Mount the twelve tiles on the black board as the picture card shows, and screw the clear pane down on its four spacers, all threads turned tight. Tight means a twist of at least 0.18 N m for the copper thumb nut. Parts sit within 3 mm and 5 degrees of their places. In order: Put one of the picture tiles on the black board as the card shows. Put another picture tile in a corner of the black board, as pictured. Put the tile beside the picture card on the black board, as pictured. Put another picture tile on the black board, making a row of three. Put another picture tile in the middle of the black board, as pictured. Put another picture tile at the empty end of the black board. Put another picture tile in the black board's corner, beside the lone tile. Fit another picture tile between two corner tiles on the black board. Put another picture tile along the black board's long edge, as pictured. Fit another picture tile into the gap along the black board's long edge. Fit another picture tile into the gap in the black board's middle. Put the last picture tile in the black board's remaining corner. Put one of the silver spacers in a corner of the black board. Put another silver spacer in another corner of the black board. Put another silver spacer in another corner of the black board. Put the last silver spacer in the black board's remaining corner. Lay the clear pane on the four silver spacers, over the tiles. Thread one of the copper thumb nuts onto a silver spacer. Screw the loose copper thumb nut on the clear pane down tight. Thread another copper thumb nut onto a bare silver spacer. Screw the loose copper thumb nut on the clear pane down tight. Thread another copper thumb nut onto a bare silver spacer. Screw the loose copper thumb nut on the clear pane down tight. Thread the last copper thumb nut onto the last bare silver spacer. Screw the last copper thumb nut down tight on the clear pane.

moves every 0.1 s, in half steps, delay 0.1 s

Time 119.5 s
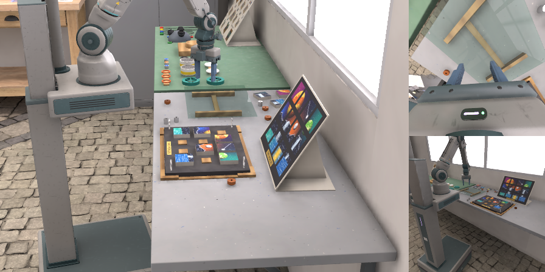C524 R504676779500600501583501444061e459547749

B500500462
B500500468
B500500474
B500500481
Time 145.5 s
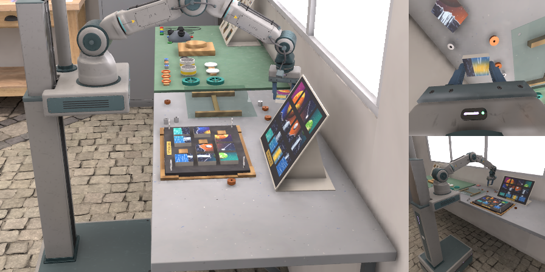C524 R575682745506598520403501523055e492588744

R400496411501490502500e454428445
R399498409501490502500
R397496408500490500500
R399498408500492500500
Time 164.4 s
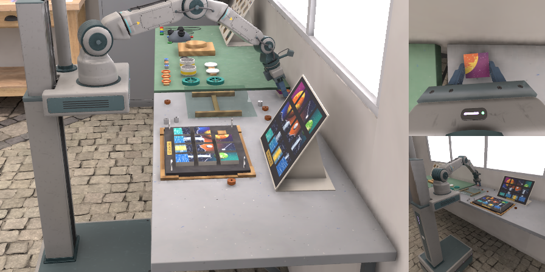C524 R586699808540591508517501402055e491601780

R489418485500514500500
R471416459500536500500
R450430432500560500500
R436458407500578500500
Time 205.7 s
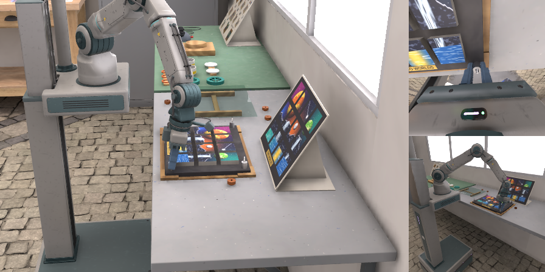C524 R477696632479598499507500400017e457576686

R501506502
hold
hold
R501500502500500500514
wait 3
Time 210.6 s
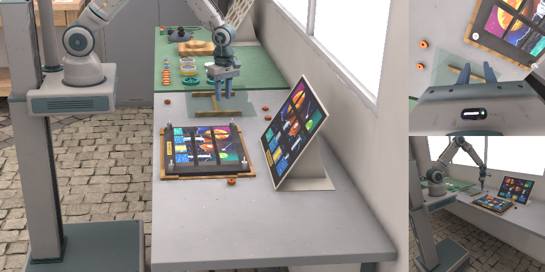C524 R516676727500600500416501445031e458557748

B439501491
B444501493
B453500496
B465500497
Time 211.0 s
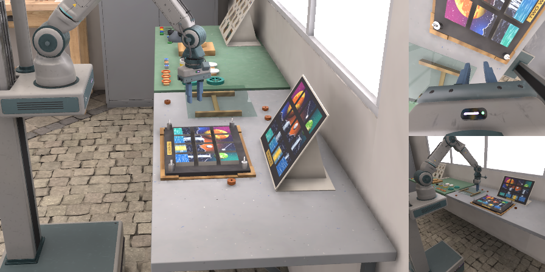C524 R491676721501600500415501447031e433557743

B481500498
hold
hold
hold
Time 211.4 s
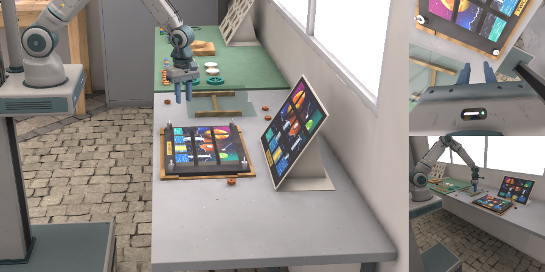C524 R484676720501600500415501447031e424557742

hold
R496498501
hold
hold
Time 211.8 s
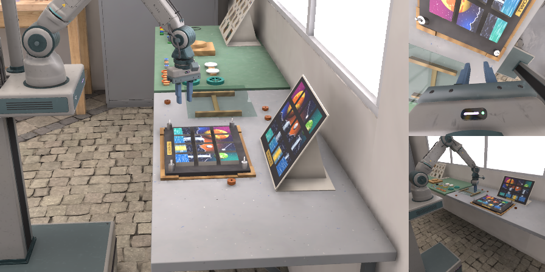C524 R484676720501600500415501447031e424557742

hold
hold
R498500505501502496500
R498500513500504489500
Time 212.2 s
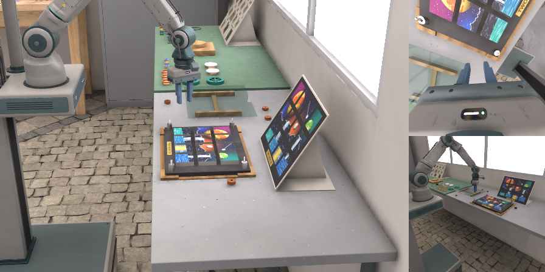C524 R484676720501600500415501447031e424557742

R498498537503508473500
R497496558505514460500
R497494569508518451500
R497496571509518448533
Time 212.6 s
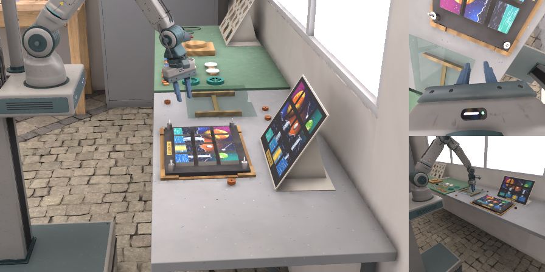C524 R485676729522598502413520454031e419552743

R496496563509516452500
R497494552509514459500e482500405
R500494549511512460500e497512412
R500492559515512452500e515528429
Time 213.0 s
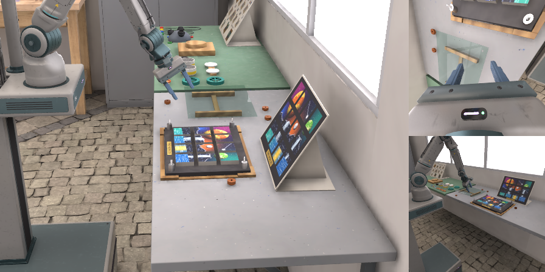C524 R484675742552585503420550466064e412548730

R495490576517512445500e538544446
R491488584520512442500e562566466
R493488583522512441500
R494488580524510443500
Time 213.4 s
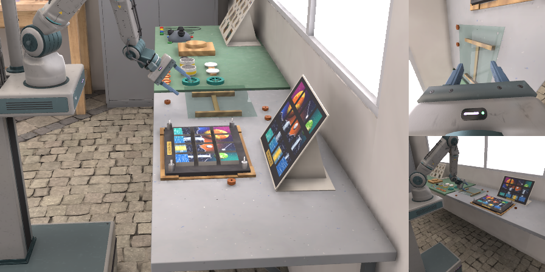C524 R483673757580559506443580480064e419556719

R493490577523508445500
R491500565519506451500
R490512550516504461500
R493522530510502475500
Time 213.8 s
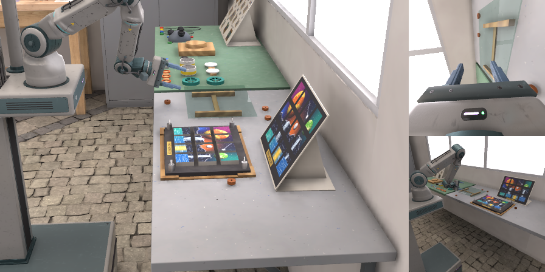C524 R482672772596526508474597496064e437577723

R496526512504502488500
R497518503
R498510501
R499504498
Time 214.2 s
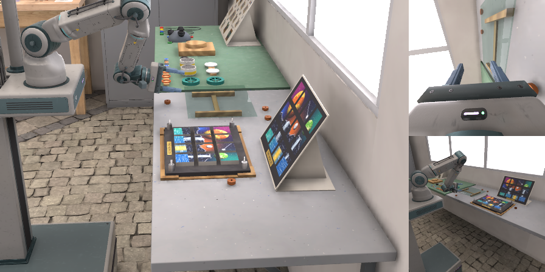C524 R481676775598518507482598500064e444590727

R499504498
hold
hold
hold
hold
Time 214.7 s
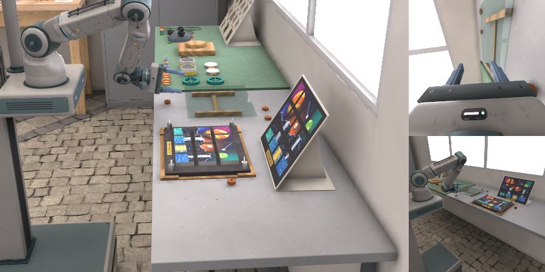C524 R482676775598518507482598499064e445591727

hold
R497498497
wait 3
R500512500
R502524499
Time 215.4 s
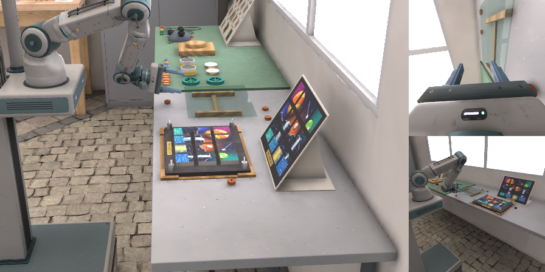C524 R481676774598518507482598499064e444591727

R504542499
R504550501
R504554499
R502546499
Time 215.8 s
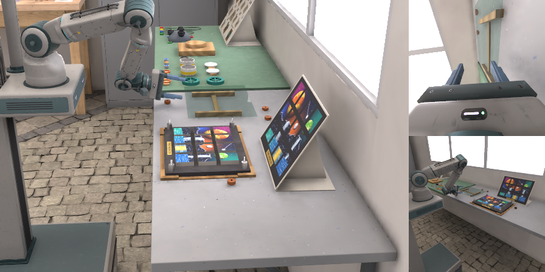C524 R483684775598518507482598499064e447599728

R501532497
R504516499
R511506500
R520500502
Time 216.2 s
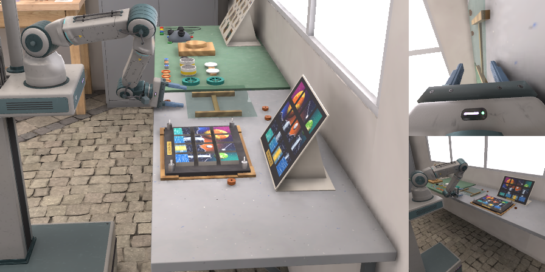C524 R484691774598518507482598499064e449606729

R528498501
R532498501
R530498502
R524498502
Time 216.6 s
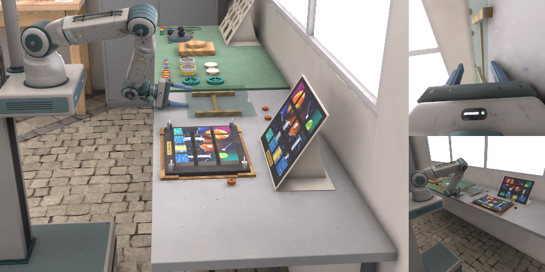C524 R489691775598518507482598499064e449605729

R513498500
R504500499502500499492
hold
R497498499499500498481
